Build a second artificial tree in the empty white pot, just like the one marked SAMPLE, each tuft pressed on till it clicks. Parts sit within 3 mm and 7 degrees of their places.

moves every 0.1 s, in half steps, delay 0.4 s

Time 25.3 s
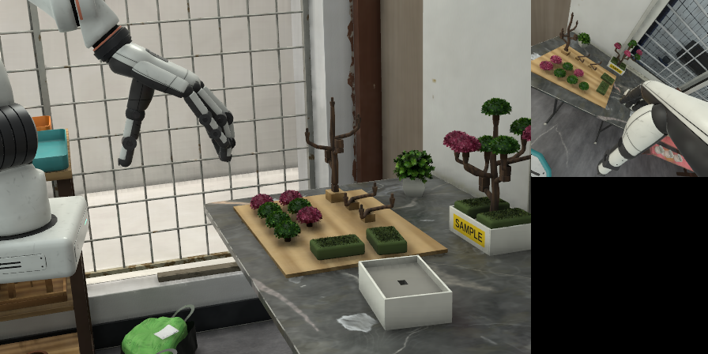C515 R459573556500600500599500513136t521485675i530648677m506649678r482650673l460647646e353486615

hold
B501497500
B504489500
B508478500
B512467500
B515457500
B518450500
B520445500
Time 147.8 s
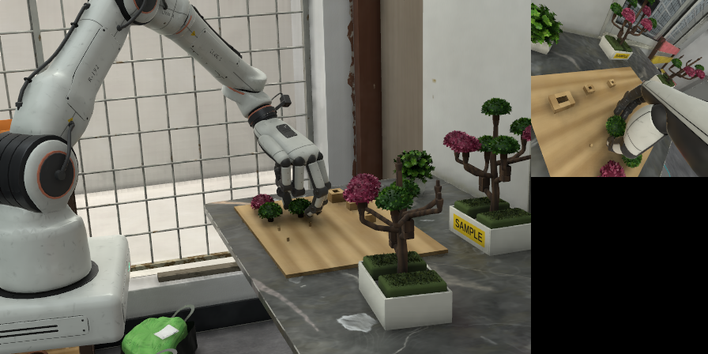C515 R514626640500600500570500429050t522530677i534602678m509600678r486557594l470555585e439509585

R499484498t500505500i500499500m500498500
R502468495t500511498i499497499m500495498r500501497l500500497
R510460476500502500500t501516498i499495499m500493498r500500496l501500496
R521458455500504500500t501515497i499494498m500493498r500500496l501501496
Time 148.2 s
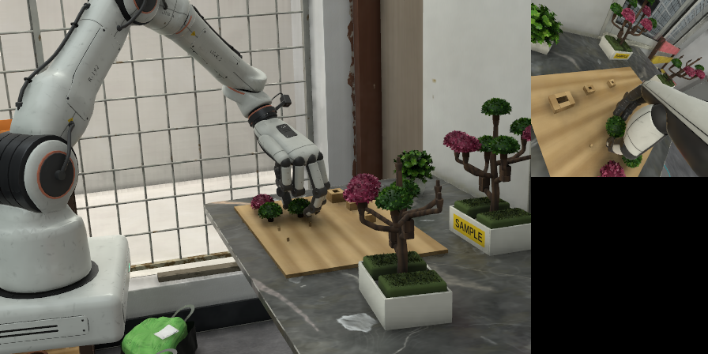C515 R514626640500600500570500429050t522528677i534598678m509599678r486557594l470555585e439509585

R529452436500506500500t501515497i499492498m500492498r500500496l501501496
R535446422500510500500m500491498r500500496l501501496
R538442415500510500500r500501496
R540442415499510498500r500501496l500501497
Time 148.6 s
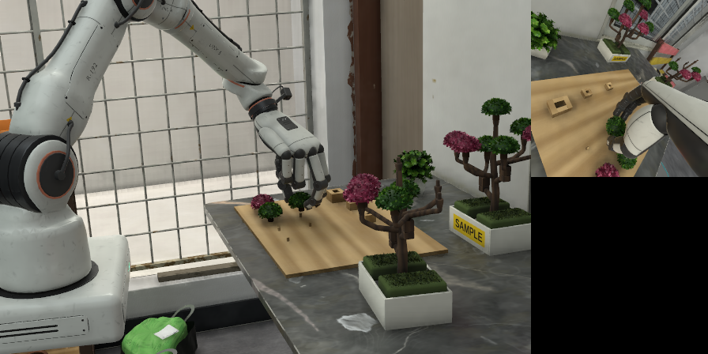C515 R515620637500600500570500428045t522531677i534598678m509598678r486557590l470556581e438505580

R540442419499508498500
R542442423497508499500r500501496l500501497
R541442421497510499500
R539444420497510499500r499501497l500501498
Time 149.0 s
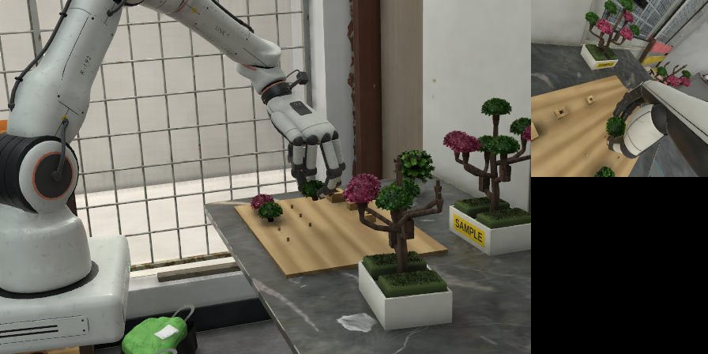C515 R523608620500600501565501424045t522531676i534597678m509597678r486558585l470557577e438498569

R539446417499508498500
R539446422500508500500r499502499l500501499
R539444422498508501500
R539442422497506499500
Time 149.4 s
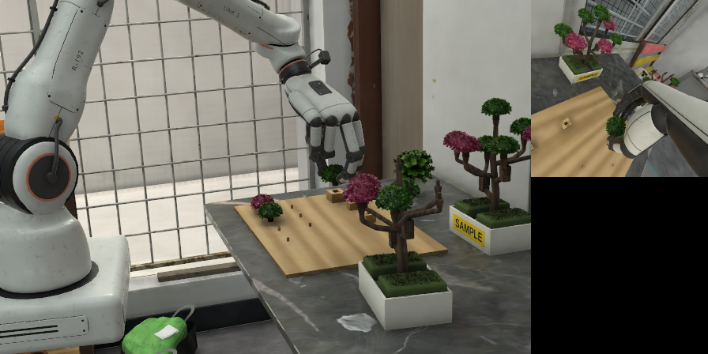C515 R532596603500600501560501420045t522531676i534597678m509597678r486559581l470558574e437493560

R537442421499504498500
R534442416499504498500
R535446410499506498500
R535456410496506497500
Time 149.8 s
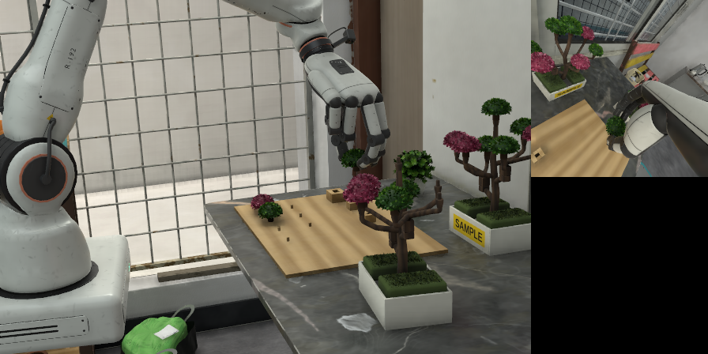C515 R541584586500600501555501417045t522531676i534597678m509597678r485560580l469559573e436491552

R538462407496508497500
R537464405496512497500
R539470404496514497500
R538480407498512496500
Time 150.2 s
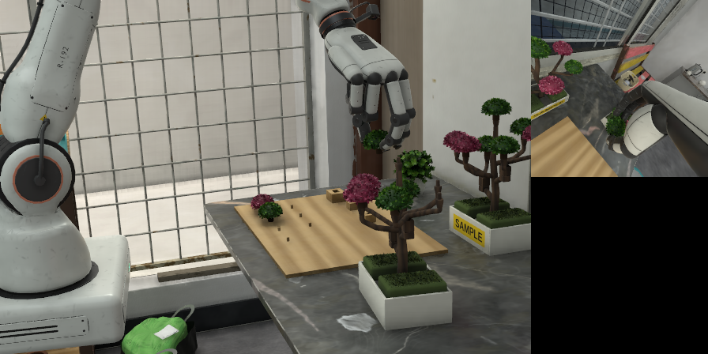C515 R549572567500600501552501415045t522531676i534597678m509597678r485560580l469559572e436489546

R536496412499512498500
R532512421497512499500
R522532447496508497500
R509542475
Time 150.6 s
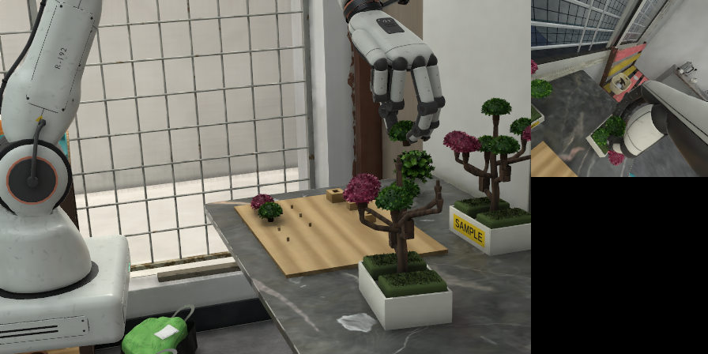C515 R558566547501600500545499411045t522531676i534597678m509597678r485560580l469559572e440490542

R500536491
R498524496
R499512498
hold
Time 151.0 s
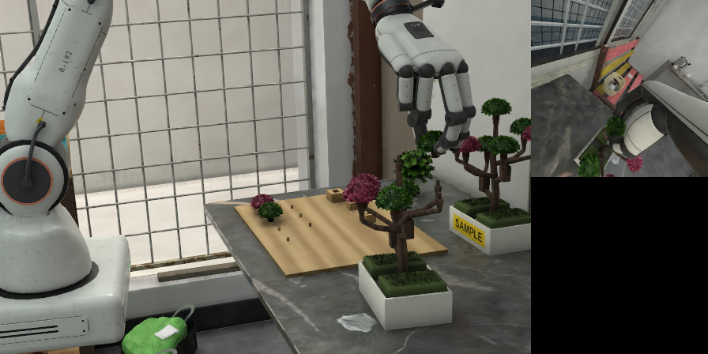C515 R564570532501600499539499408045t522531676i534597678m509597678r485560580l469559573e445492540

R498500501
R498500501500502500500
hold
R499498498500500500500
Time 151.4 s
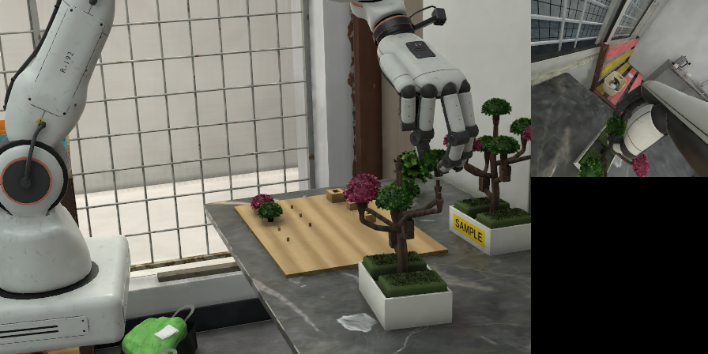C515 R564575531502600498539498408045t522531676i534597678m509597678r485560580l469559572e445492540

hold
R499498498502500504500
R499500498504500507500
R501500497502500508500
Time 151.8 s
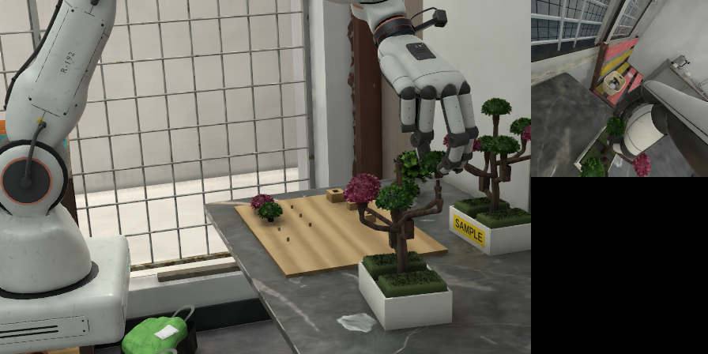C515 R564575532502600498538498408045t522531676i534597678m509597678r485560580l469559572e446493540

R501500497502500508500
R499504498
R498508496
R498508496
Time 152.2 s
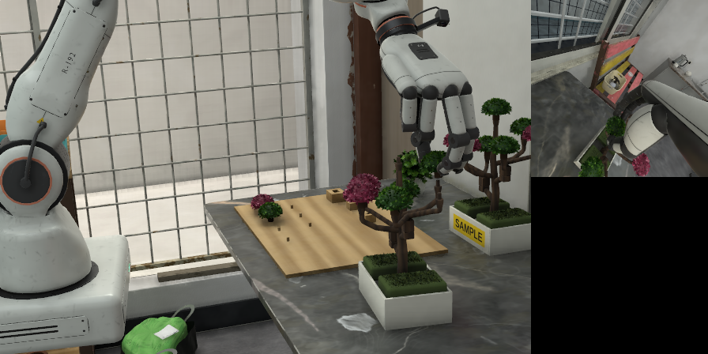C515 R564575532499600500538500408045t522531676i534597678m509597678r485560580l469559572e448494540

R499508498
hold
hold
hold
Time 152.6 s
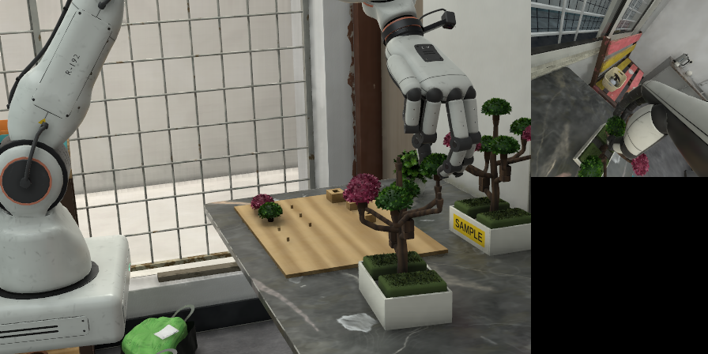C515 R564577531496600500538502408045t522531676i534597678m509597678r485560580l469559572e449495540

hold
hold
R497500499
hold
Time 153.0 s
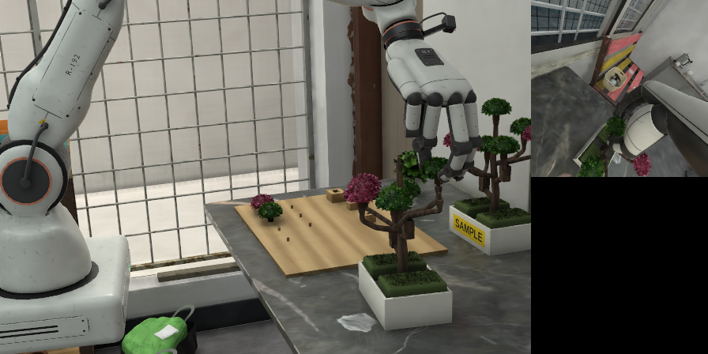C515 R564578531496600500538502408045t522531676i534597678m509597678r485560580l469559572e449495540

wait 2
R497502499
R497506499
R498510501
R500510500
R499510498
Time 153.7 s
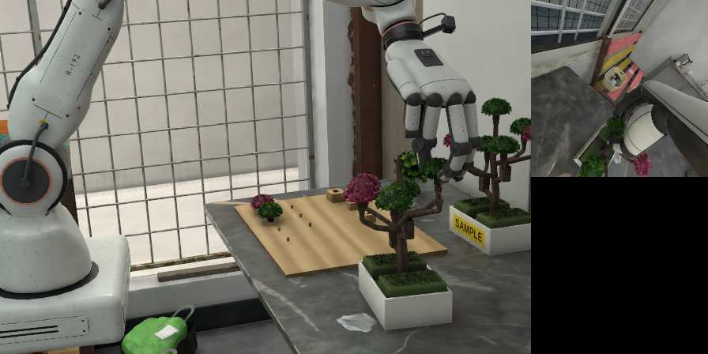C515 R564578531496600500538502408045t522531676i534597678m509597678r485560580l469559572e449495540

R497508499
R495504498
R495498498
R495494498
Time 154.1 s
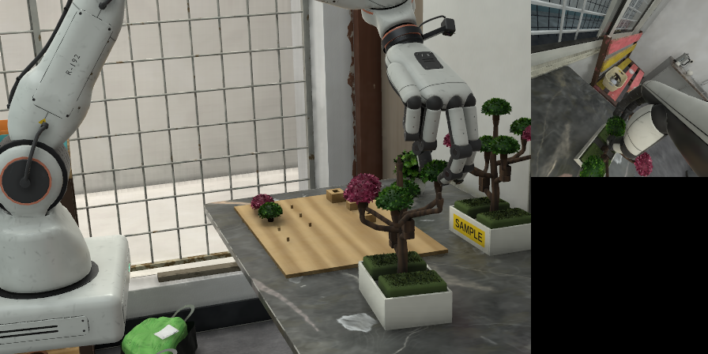C515 R564579531496600500538502408045t522531676i534597678m509597678r485560580l469559572e450495540

R497492499
hold
hold
hold
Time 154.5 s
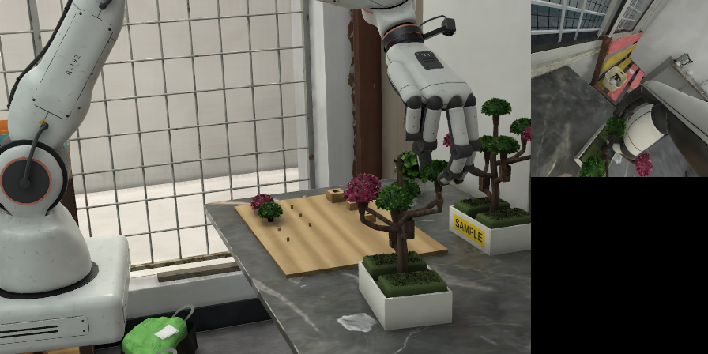C515 R564579531496600500538502408045t522531676i534597678m509597678r485560580l469559572e449495540

hold
R499500498
R499504498
R497504499
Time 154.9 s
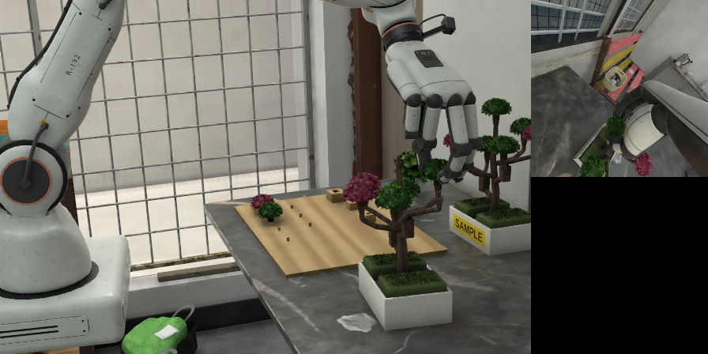C515 R564578531496600500538502408045t522531676i534597678m509597678r485560580l469559572e449495540

Rt500512498i499495499m499494498r500501499
Rt500504500i500498500m500498500
Rt500499500i500501500m500501500r500499500
Rt500499500i500501500r500499500
Rt500498500i500502500m500502500
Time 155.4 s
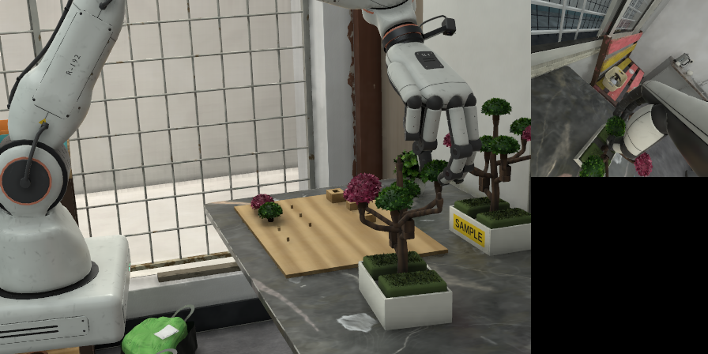C515 R564579531496600500538502408045t522531676i534597678m509597678r486561580l469560572e449495540

Rt500498500i500502500m500502500
Rt500495500i500507500m500508500r500500502l500499502
Ri500507500m500508500r500499505
Rt500499500l501497507
Rr500498509l501499504
R499496498l501498507
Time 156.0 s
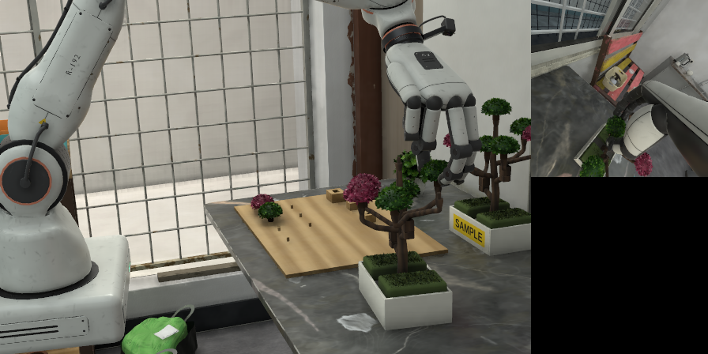C515 R564579531496600500538502408051t522527677i534600678m509600678r486560580l469559572e449495540

R497480499r500499506l501499506
R496464502r500500503l501498504
R493448508500498500500r500500502l500500502
R488446516500496500500l500500501
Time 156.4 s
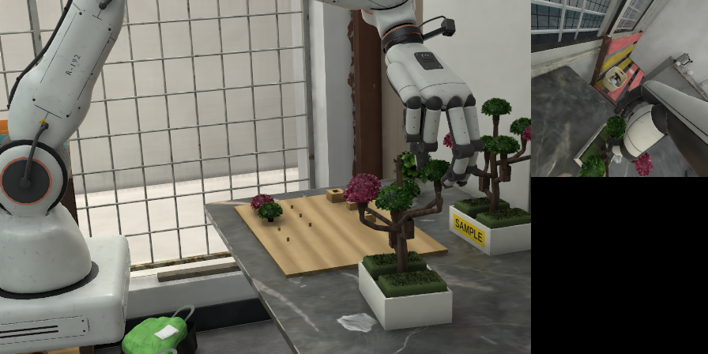C515 R564579531496600500538502408060t522525677i534606678m509608678r486557589l469557579e449495540

R475452541500490500500r500500501
R459468568499484503500
R450486584499482503500
R446500589498480501500
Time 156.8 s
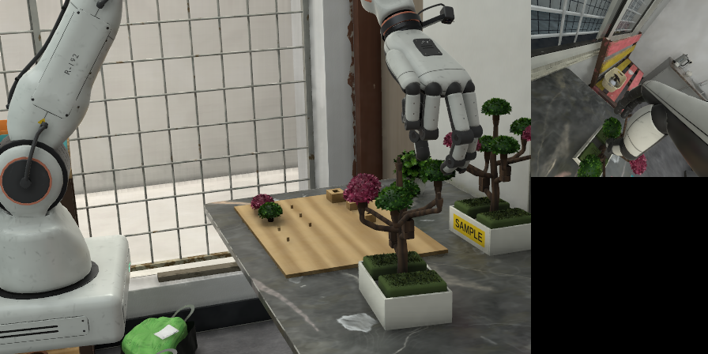C515 R563571533496600500539502408060t522526677i534606678m509608678r486557593l470555584e447493540

R445512587500480500500
R444518590501480502500
R446524589499482503500
R447528588499482503500
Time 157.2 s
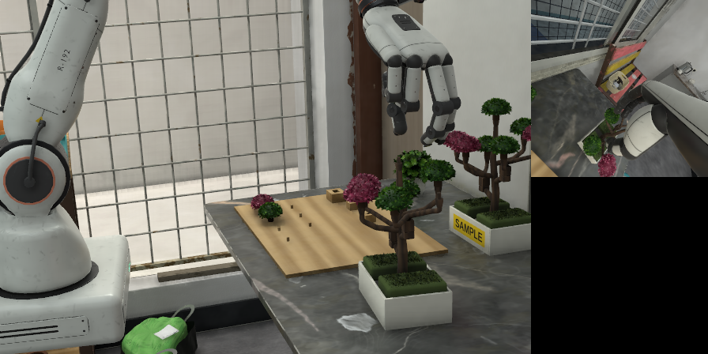C515 R555566548495600499549501413060t522526677i534606678m509608678r486557594l470555585e438489543

R447534583502484504500
R447538579503484501500
R448542580503484501500
R449544582504484500500
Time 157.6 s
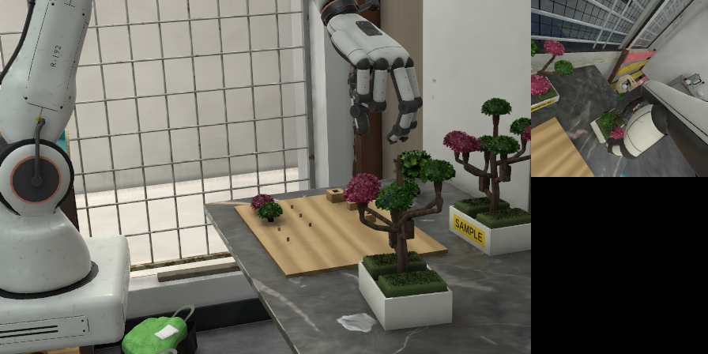C515 R543570568495600496562500421060t522526677i534606678m509608678r486557594l470555585e431488546

R449544582504482500500
R446544581504482500500
R446542581504482498500
R447542583504480498500
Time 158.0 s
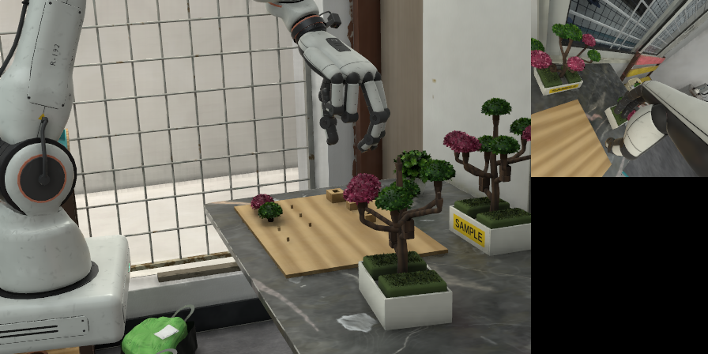C515 R533579586496600496571500429060t522526677i534606678m509608678r486557594l470555585e428487549

R448540580504482500500
R447542579503482501500
R446540581504480500500
R446540581504480500500
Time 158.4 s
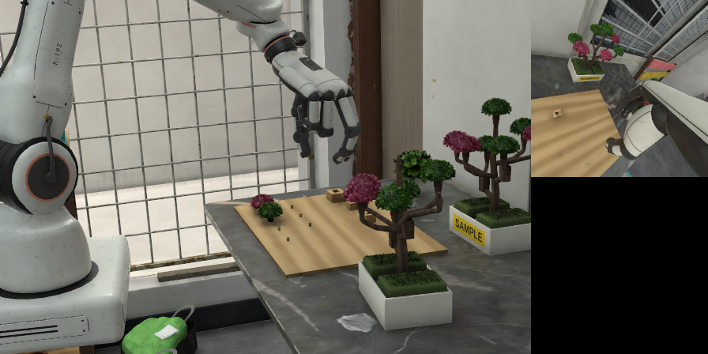C515 R522589605498600496580500440060t522526677i534606678m509608678r486557594l470555585e426488554

R448540580504482500500
R448540580504482500500
R448540580504480500500
R450540580504480500500
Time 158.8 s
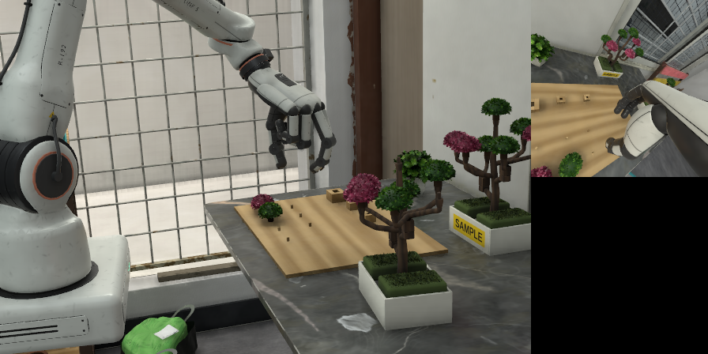C515 R510598623499600497588499452060t522526677i534606678m509608678r486557594l470555585e425490561

R457538571503484501500
R463536558503486501500
R478532535
R493526513504496500500
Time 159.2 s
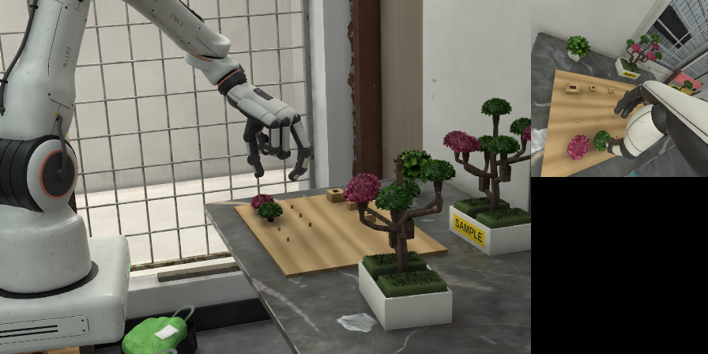C515 R499607641500600498594499465060t522526677i534606678m509608678r486557594l470555585e424493570

R501514502
hold
R499498498501500502500
R499498498
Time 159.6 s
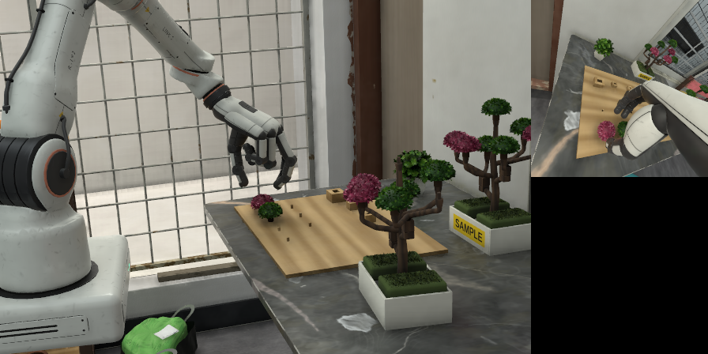C515 R493615652500600499596499473060t522526677i534606678m509608678r486557594l470555585e424497576

hold
hold
hold
R501498497
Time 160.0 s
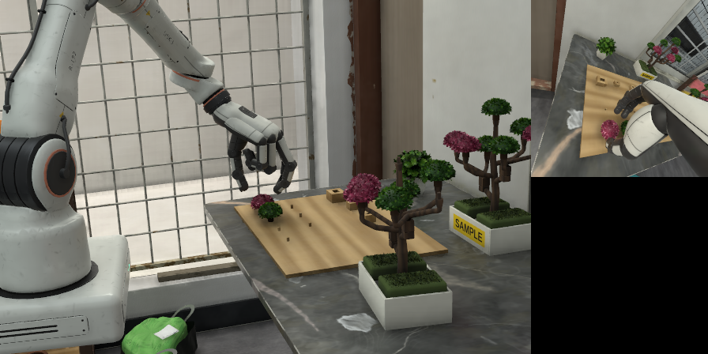C515 R493616653500600500596500474060t522526677i534606678m509608678r486557594l470555585e424497576

hold
R501498497
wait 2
R501516497
R501532497
R500538496
R500528496
R501520497
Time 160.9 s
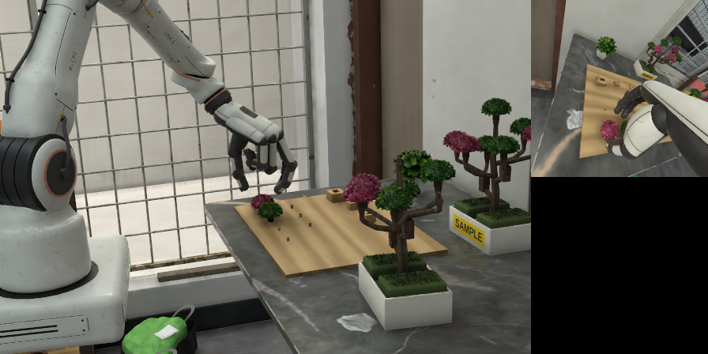C515 R493617653500600500596500474060t522526677i534606678m509608678r486557594l470555585e425497576

R502510499
R500506500
R499502498
R499500498
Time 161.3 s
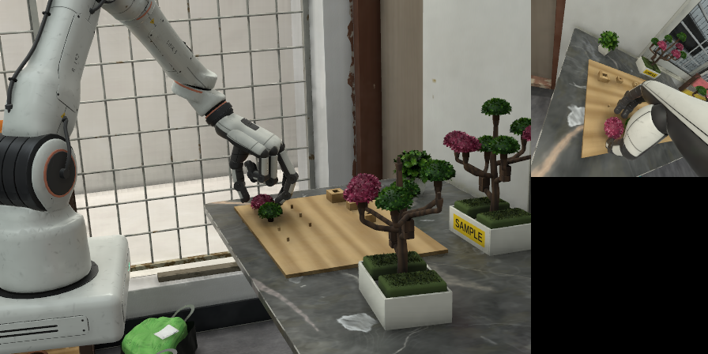C515 R493624652500600500596500474060t522526677i534606678m509608678r486557594l470555585e426499579

hold
hold
Rt499505500i500495500m500494500
hold
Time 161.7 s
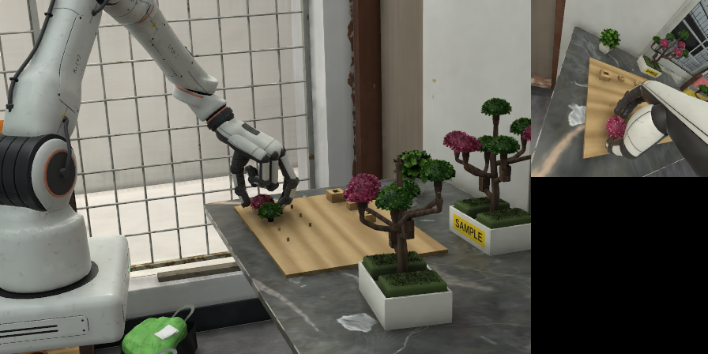C515 R493626652500600500596500474060t522526677i534606678m509608678r486557594l470555585e426500580

Rt500505500i500495500m500494500
Rt500499500i500496500m500494500
Ri500496500m500494500
Ri500496500m500499500
R499490498i500496500
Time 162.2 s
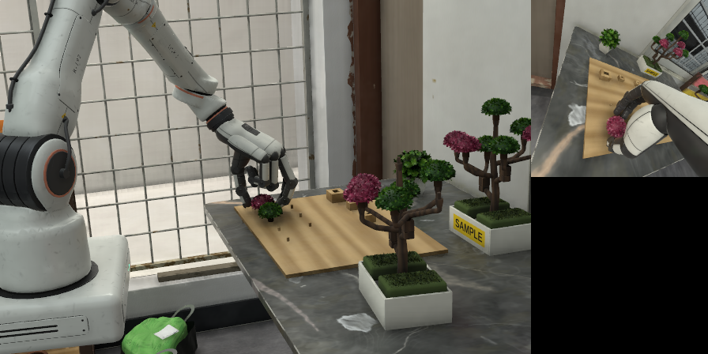C515 R493626652500600500596500474051t521529677i534601678m509602678r486557594l470555585e426500580

R499472498i500495500
R503450489500502500500t501505499i499499500m500497499
R510434476500506500500t501512498i499498499m500494498r500501497l501501497
R523424458500510500500t501517497i499495498m500492497r500500496l501501496
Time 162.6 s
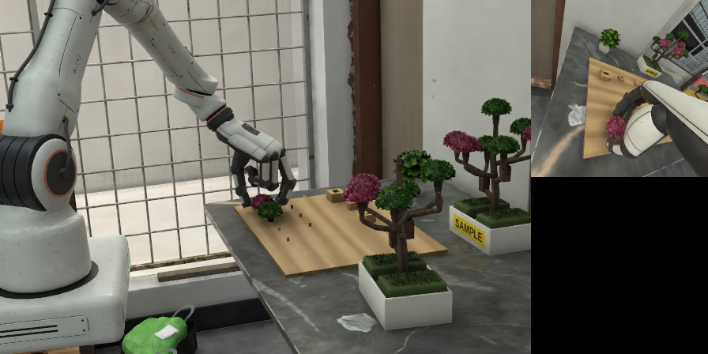C515 R494625652500600500596500474049t521527677i534597678m509599678r486557594l470555585e426500579

R534424441500514500500i499493498r500500496
R542432430500518500500t501515498m500492498r500500496l501501496
R544440422500520500500i499493499r500500496
R546444416498522501500r500501496l500501497
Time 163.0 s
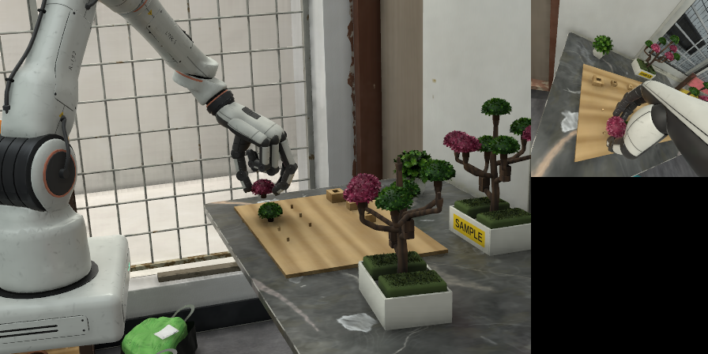C515 R496612647500600500595500470046t521529676i534597678m509597678r486557591l470556582e424495572

R544448417497520499500r500501496l500500497
R546450416497520499500r500501496l500501497
R546452413497520499500
R548454412499520498500i499493498r499501497l500501497
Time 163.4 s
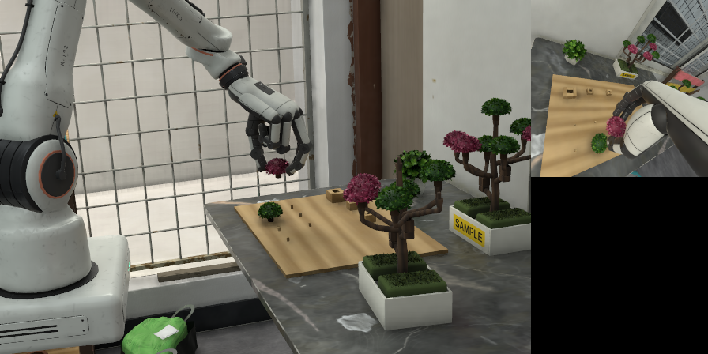C515 R505598631500600501590501456046t521530677i534596678m509597678r486557586l470557578e423490561

R547456411499520498500
R545456407497518499500r499502498l500501498
R543454408497518499500
R541454407497518499500
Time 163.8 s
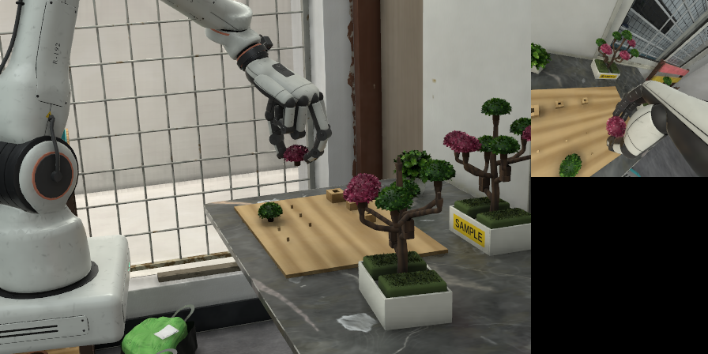C515 R515588613500600502583501444046t521530677i534596678m509597678r486558582l470558574e422487552

R539456408497516499500
R538460407499516498500
R539462408499516498500
R542462405497516499500
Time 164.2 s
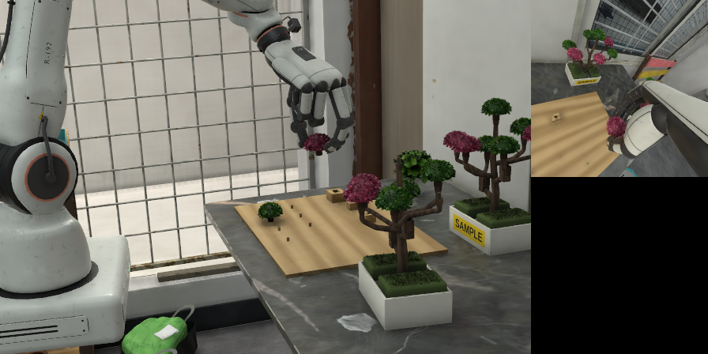C515 R525578593500600502574501433046t521530677i534596678m509597678r486560580l469559572e421485545

R541464403497516499500
R540466401498518496500
R538468402498518496500
R536472403499516498500
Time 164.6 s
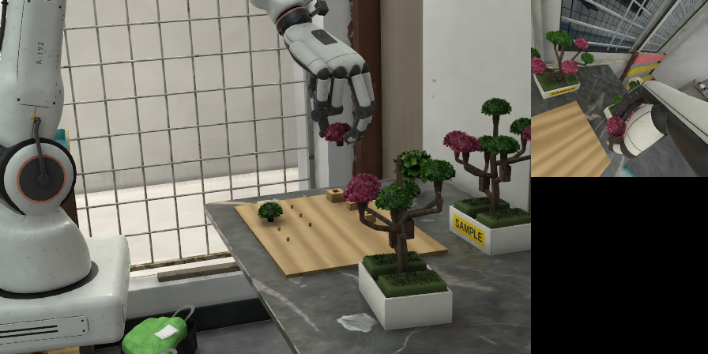C515 R533570573500600502566501425046t521530677i534596678m509597678r486560580l469559572e420484541

R538476398499518498500
R539480399498518496500
R541486403498518496500
R541492403499518498500
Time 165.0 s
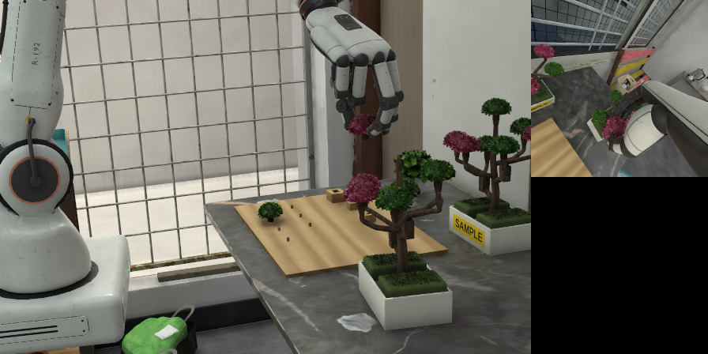C515 R541563552501600502556501417046t521530677i534596678m509597678r486560580l469559572e422484538

R539496399498520496500
R537508400496520497500
R538522407496518497500
R532538428499514498500
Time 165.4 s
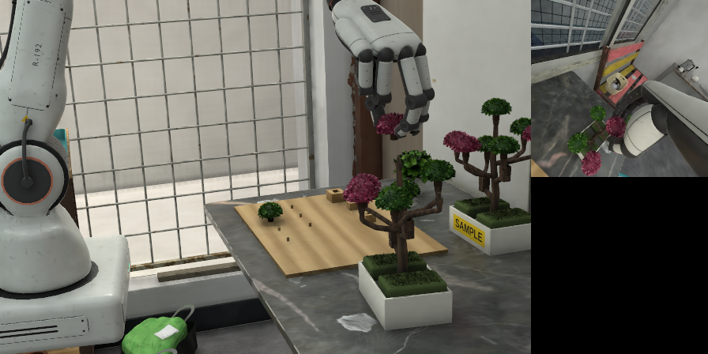C515 R550560530502600503544501410046t521530677i534596678m509597678r486560580l469559572e428486536

R518550458499508498500
R507546483
R501532497
R498518501
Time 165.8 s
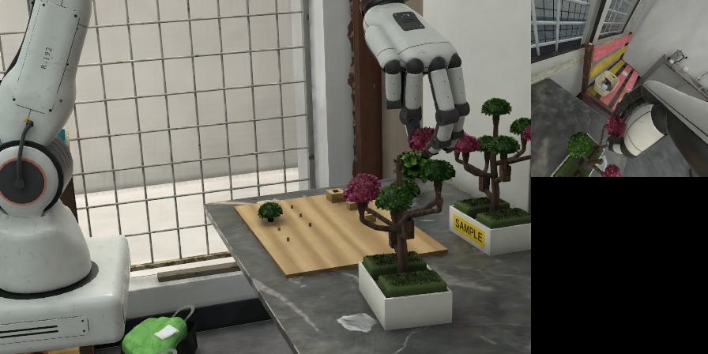C515 R558564511503600502532501405046t521530677i534596678m509597678r486560580l469559572e437489533

R498510501
R497504499499500498500
R497500499
hold
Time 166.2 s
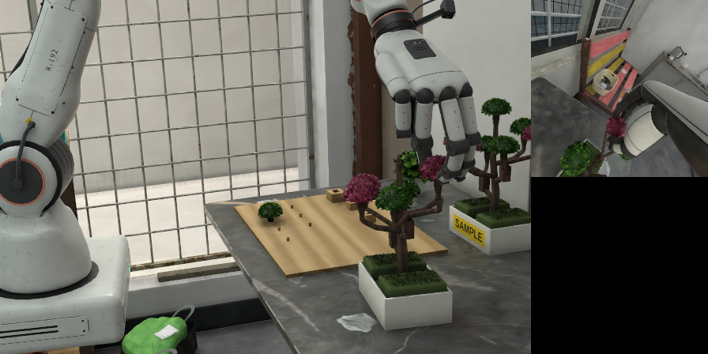C515 R559572509504600502531500405046t521530677i534596678m509597678r486560580l469559572e440489533

hold
hold
hold
hold
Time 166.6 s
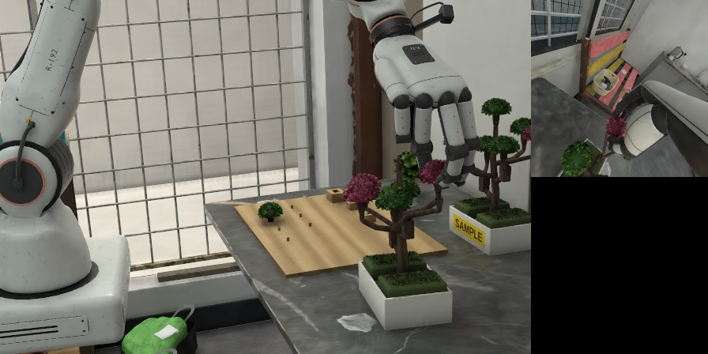C515 R559573509504600501531500405046t521530677i534596678m509597678r486560580l469559572e439489533

R496498500
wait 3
R499500498501500502500t500515498r500501499
R499500498502500504500
R501500497500500504500
R501500497500500504500
hold
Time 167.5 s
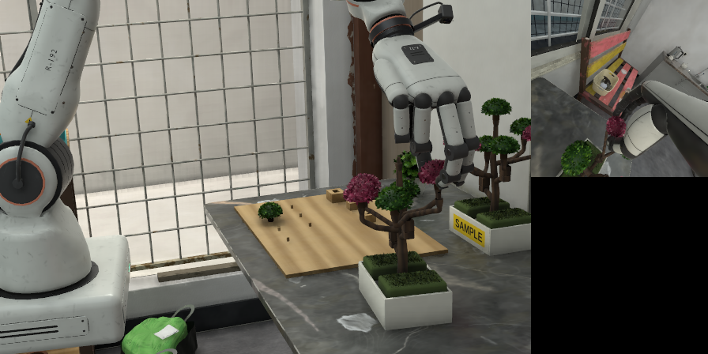C515 R559573509504600501531500405046t521530677i534596678m509597678r486560580l469559572e439489533

hold
R497502499
R497506499
R499508498
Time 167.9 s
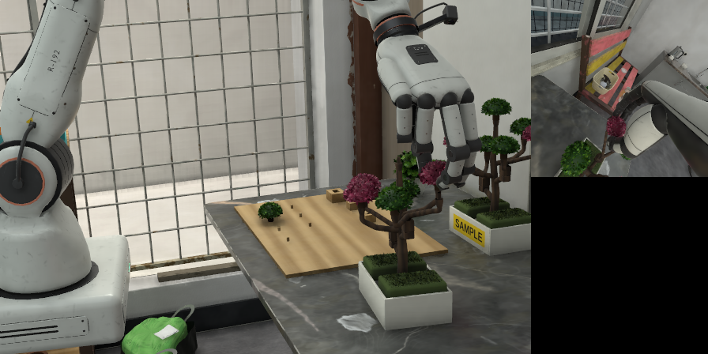C515 R559574508501600502531502405046t521530677i534596678m509597678r486561579l469559572e442490533

R497508499
hold
hold
hold
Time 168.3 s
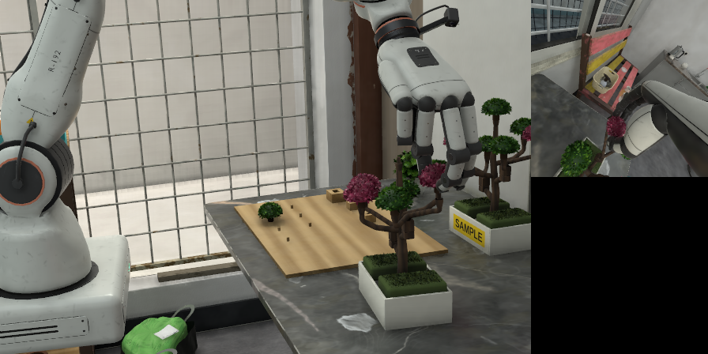C515 R559575508501600502531502405046t520530677i534596678m509597678r486561579l469559572e442490533

hold
R499504498
R500508500
R498512501
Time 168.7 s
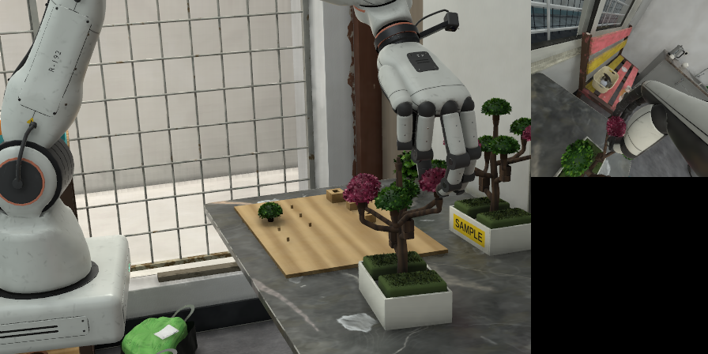C515 R559576508501600502531502405046t521530677i534596678m509597678r486561579l469559572e442490533

R498510501
hold
hold
R496502500
R496496500
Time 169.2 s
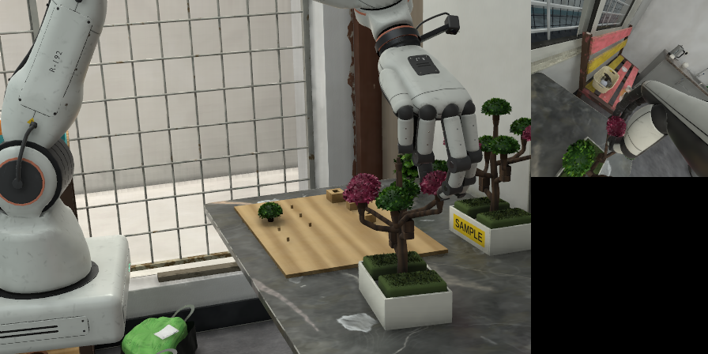C515 R559577508501600502531501405046t521530677i534596678m509597678r486561579l469559572e442491533

R496492502t502515497m499492498
R498490501
hold
hold
